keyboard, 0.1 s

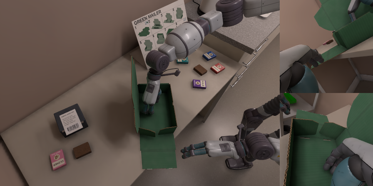R 77 799 503, 15 98 9, -49 15 -86, 47, tips 21 24 153, 30 91 155, 6 92 155. L 273 845 265, -47 88 0, 88 47 10, 119, tips 21 26 145, 30 -142 146, 6 -142 147. Base. Camera 1628, 0 81 59, 100 0 0

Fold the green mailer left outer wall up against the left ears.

R> z5 L> d1 f14 w2 k1 j1 thumb 4 4 -3 index 0 -3 -4 middle 0 -3 -4
